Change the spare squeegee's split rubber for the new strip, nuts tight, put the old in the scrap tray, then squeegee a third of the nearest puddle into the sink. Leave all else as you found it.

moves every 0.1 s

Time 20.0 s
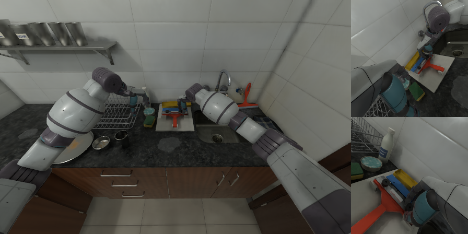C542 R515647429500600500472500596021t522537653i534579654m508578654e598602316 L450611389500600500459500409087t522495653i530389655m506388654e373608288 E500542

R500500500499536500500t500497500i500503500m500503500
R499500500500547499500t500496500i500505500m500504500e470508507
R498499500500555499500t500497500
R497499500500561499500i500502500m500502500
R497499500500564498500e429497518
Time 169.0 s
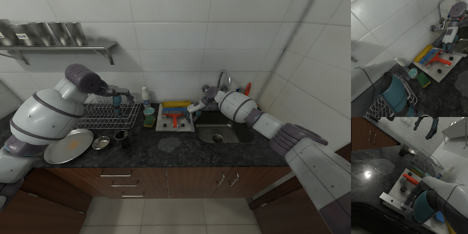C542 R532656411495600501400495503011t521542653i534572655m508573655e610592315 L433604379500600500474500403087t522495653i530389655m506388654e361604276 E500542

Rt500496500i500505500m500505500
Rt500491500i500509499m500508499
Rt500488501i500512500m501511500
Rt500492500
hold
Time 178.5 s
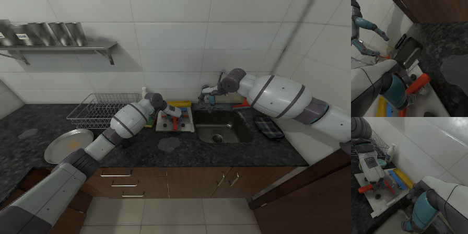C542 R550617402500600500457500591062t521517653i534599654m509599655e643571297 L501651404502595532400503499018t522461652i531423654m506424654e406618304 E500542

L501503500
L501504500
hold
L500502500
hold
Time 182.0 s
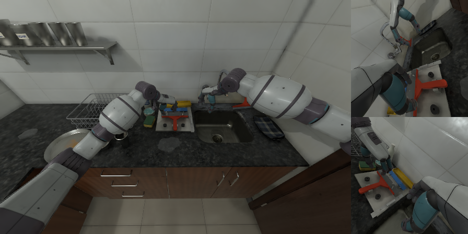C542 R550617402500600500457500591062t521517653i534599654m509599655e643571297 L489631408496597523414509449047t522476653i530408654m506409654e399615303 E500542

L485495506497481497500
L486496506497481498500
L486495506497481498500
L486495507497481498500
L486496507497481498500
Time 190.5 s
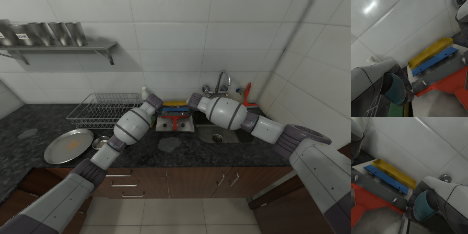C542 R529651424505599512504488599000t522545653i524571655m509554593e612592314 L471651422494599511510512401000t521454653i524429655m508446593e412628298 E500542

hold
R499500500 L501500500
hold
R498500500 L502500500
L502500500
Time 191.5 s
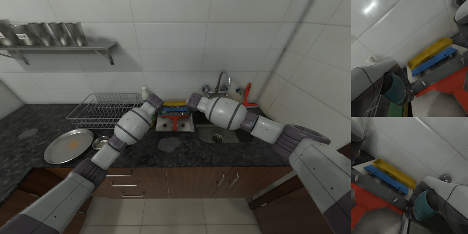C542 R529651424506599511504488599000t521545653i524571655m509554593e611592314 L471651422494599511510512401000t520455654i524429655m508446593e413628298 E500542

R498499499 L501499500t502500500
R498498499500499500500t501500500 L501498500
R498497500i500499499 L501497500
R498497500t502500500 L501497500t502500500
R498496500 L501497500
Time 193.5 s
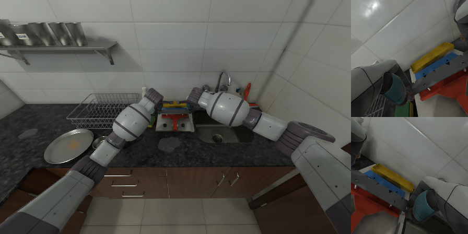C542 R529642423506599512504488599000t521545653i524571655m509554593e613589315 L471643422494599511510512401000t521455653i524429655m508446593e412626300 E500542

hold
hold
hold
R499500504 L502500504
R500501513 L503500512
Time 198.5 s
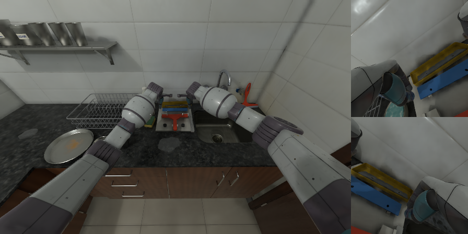C542 R531648446506600507506493600000t521544653i524571655m508554593e595590323 L470648446495600507507507400000t522455653i524430655m508446593e426616313 E500542

Ri500499500m500501500
Rm501500500 L500500500
Ri500501500m500500501
hold
hold
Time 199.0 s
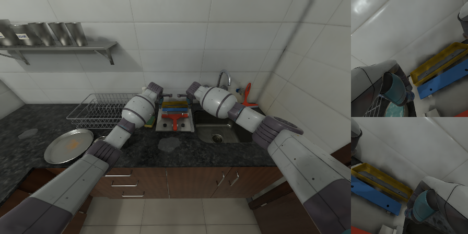C542 R531648446506600507506493600000t522545653i524571655m508554593e595590323 L470648446495600507507507400000t522455653i524430655m508446593e426616313 E500542

R501504500 L500504500
R502509500 L500508500
R502515501499501500500 L500512499
R501516502 L500512499500499501500
R499513502500500501500 L499512500
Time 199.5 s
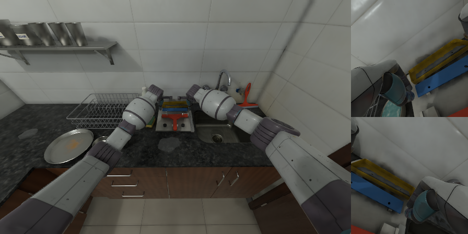C542 R531654446506600506507494600000t522545653i524571655m508554593e594592322 L470652445494600507508507401000t522455653i524430655m508446593e427617312 E500542

R499510501 L499511500
R499506500 L499509500
R499505499 L500507500
L500505500
R500502500 L501504499
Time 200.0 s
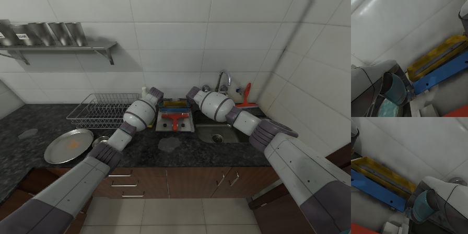C542 R531656446505600506506493600000t522545653i524571655m508554593e593594322 L470656445494600507508507401000t522455653i524430655m508446593e427618312 E500542

hold
hold
hold
hold
hold
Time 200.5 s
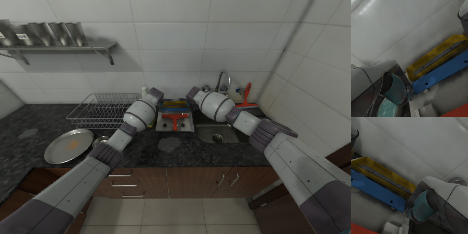C542 R531656446505600507506493600000t522545653i524571655m508554593e593594322 L470657445494600507508507401000t522455653i524430655m508446593e427619311 E500542

hold
L500501501
hold
hold
hold
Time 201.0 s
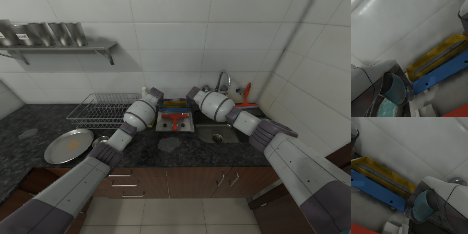C542 R531656446505600507506493600000t522545653i524571655m508554593e593594322 L470657446494600507508507401000t521455653i524430655m508446593e427619312 E500542

R499500500 L502500500
R498500499500500499500 L503499501500501499500
R497500499 L504498501
R497501500 L503498501e499497503
hold
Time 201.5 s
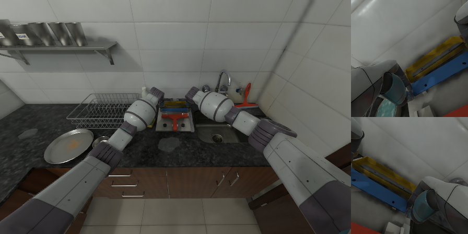C542 R530657446506600507506493600000t521545653i524571655m508554593e593594322 L472656446495600507507507400000t521455653i524430655m508446593e428618312 E500542

hold
hold
R500500500
R499500500 L501500500
hold
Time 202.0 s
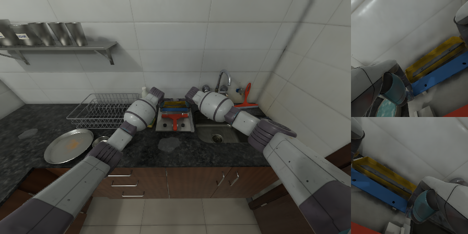C542 R530657446506600507506493600000t521545653i524571655m508554593e592594322 L472656446495600507507507400000t521455653i524429655m508446593e427618312 E500542

R498500500 L502500500
R498500500 L502500500
Li500499500
Rt501500501 L502500500
hold
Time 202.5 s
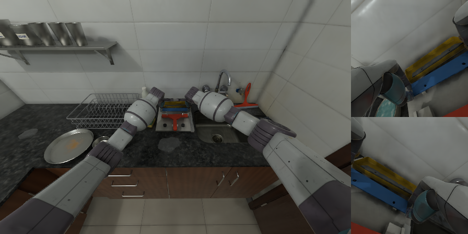C542 R529657446506600507506493600000t521545653i524571655m508554593e592594322 L472656446495600507507507400000t521455653i524429655m508446593e428618312 E500542

hold
R498499500i500499500 L501499500
R498498500t502500500 L501498500
R498497500 L502497500
L502497500t502501501
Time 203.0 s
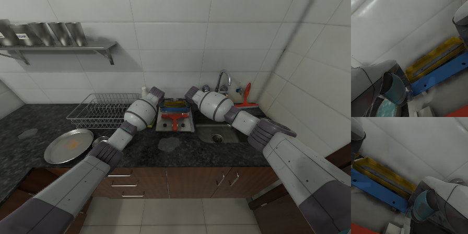C542 R529656446506600506507493600000t521545654i524571655m508554593e592593322 L472656446495600507507507400000t521454653i524428655m508446593e428618312 E500542

R499497500i500499499 L502497500i500501501
R498496500 L501497500
R498495500t502500499 L501496500i500501500
R498496499 L501496500i500499500
R498496500 L502496500t502500500i500498501
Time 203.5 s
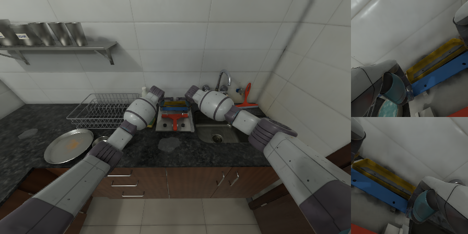C542 R529654446506600506507493600000t521545653i524571655m508554593e592593323 L472654446495600507507507400000t521455654i524429656m508446593e428617313 E500542

R498495500t503500500 L502495500i500499500
R498494500t501500500m500500499 L502494500i500501499
R498494500m500500498 L501494500
R498493500 L502495500t502500499i500500499
R498493500m500500498 L502494500
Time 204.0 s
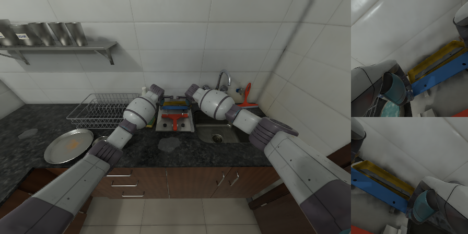C542 R529652446506600506506493600000t521545653i524571655m508554592e593592323 L472651446495600507507507401000t521455653i524429655m508446593e427616313 E500542

R498492500 L502493499
R498492500 L501493499
R498492500 L501494500t501500500m500500499
R498494500 L502495500m500500498
L502497500
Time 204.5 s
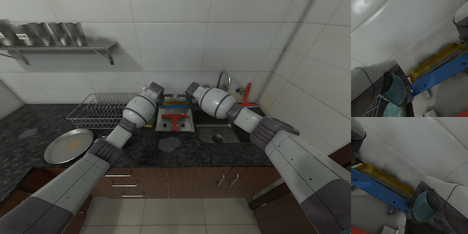C542 R529649446506600506507493600000t521545653i524571655m508554591e594591323 L472648446495600507507507400000t521455653i524429655m508446592e427616314 E500542

hold
hold
R498498500
R498494500 L502495500
R498490499 L502491499
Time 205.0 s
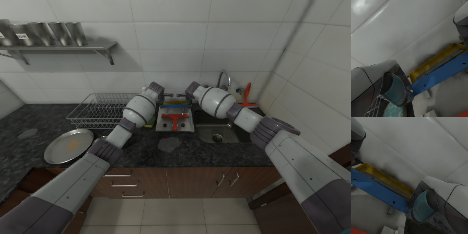C542 R530647446506600506507493600000t521545653i524571655m508554591e594591323 L472647446495600507507507400000t521455653i524429655m508446591e427615314 E500542

R497488496 L502488495500500500500
R497489490500499500500 L501490489
R497494482 L501494481500499500500
R497497476501498501500 L500498475
R497500473 L500502471501499500500
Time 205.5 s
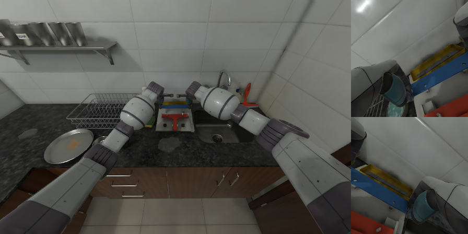C542 R529644440506600507505492600000t521545653i524571655m508554591e599591320 L472644439495600507508508401000t521455652i524429655m508446591e424619310 E500542

R497500473501499500500 L501501471
R497501473501499500500 L500501471501499500500
R497501474 L500501472
R497500478500499500500 L501501476500499500500
R498500482 L501501482
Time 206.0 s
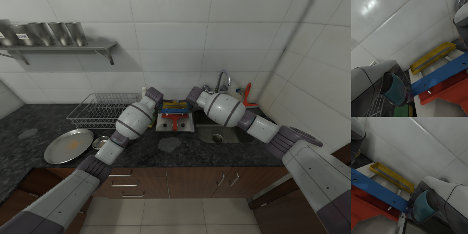C542 R529644426506599510504490599000t521545653i524571655m508554591e608595315 L472644425494599510510510401000t521455652i524428655m508446591e417627301 E500542

R498500490 L501501489
hold
hold
hold
R498499500500499500500
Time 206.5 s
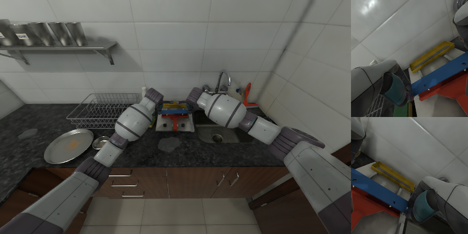C542 R529645425506599509504491599000t521545653i524571655m508554591e609595313 L471644423494599509510510401000t521455652i524428655m508446591e416628300 E500542

R498499500 L501501500
R498500500501500501500 L501501500501500500500
R498502500502500501500 L502502500
R498502500 L502502500502500500500
R498502500 L502503500
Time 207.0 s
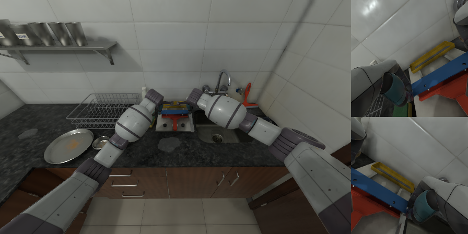C542 R529645425506599511503489599000t521545653i524571655m508554591e610596313 L471645423494599510510511401000t521455652i524428655m508446591e416628299 E500542

R498503500 L501504500
R498504500 L501504500
R498504500 L501504500
R498504500 L502505500
R498504500 L502505500
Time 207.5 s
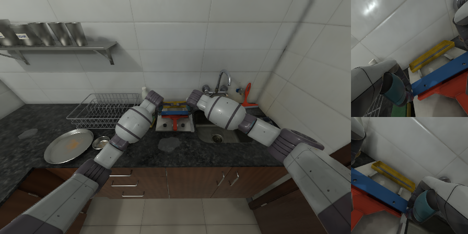C542 R529648425506599511503489599000t521545653i524571655m508554591e609597313 L471647423494599511510512401000t521455652i524428655m508446591e416629298 E500542

R498505500 L502506500
R498505500 L501506500
R498506500 L501507500
R498505500 L501506501
R498505500 L501505501
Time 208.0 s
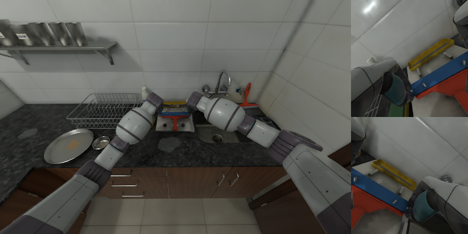C542 R529650425506599511503489599000t521545653i524571655m508554591e609598312 L471650423494599511510512401000t521455652i524428655m508446591e417630298 E500542

L502503500
R498502500
hold
hold
R499502500i500501500 L500500500t501500500
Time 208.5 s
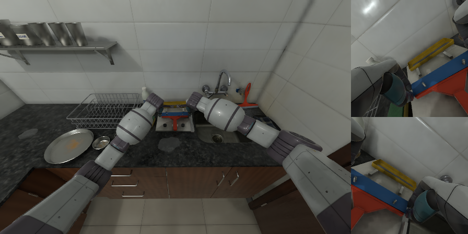C542 R529650425506599511503488599000t521545653i524570654m508554591e609599312 L471651423494599511510512401000t521455652i524428655m508446591e417630298 E500542

R500502500t501498500i500502500m500500501 L498500499t501502500i500499500
R502502500t501497501i500504501m500500502 L498500500t501503500i500497500m500500501
R503501500t500497501i499504501 L498500500t501504501m500500502
R503499500500500500500t500497501i499504501 L497498501
R503495501t500499500m500500501 L497495500t500502501
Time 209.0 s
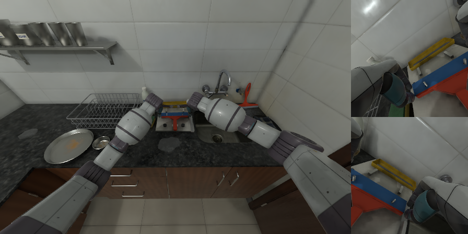C542 R530650425506599511503489599002t521542654i524574655m508554592e609599312 L470650423494599511510512401003t522459653i524426655m508446593e416630297 E500542

R504484501 L496483500
R506474500 L496471499500501500500
R510466495499496500500 L496466497499505500500
R514465488498492500500e524480495 L498470493498510500500
R520468481497488501500e533479489 L499478490497515500500
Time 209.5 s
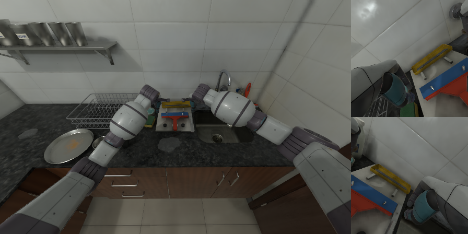C542 R535636422505599511496490599003t521542653i524575655m508554593e615593311 L469637421495599510501510401004t521459654i524426655m508446593e413627299 E500542

R523471476496486501500e537479484 L501482489497518499500
R523473475495484501500 L501486488496519499500
R521473474494483502500 L501487487496519499500
R522473473494483502500 L502488488496519499500
R523474473495483502500 L502488488495519499500
